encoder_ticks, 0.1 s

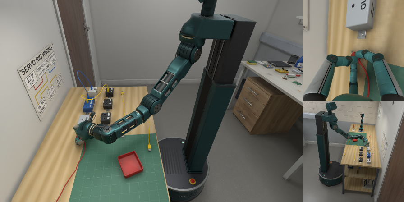R joints -40 41 44 -86 -66 -87, 660 232 17, 63 -31 -72, -64 32 -70, 6, tips 0 4 139, 13 7 150, -13 8 150. Torso joints 550. Base. Camera 324 857 701, -6 -82 -57, -100 3 6
1594,2518,2543,1068,1297,1059,6,0,4,139,13,7,150,-13,8,150,550,0,0,2048

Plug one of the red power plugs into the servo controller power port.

1595,2517,2543,1070,1297,1058,21,0,6,138,-22,-12,118,22,-11,119,550,0,0,2048
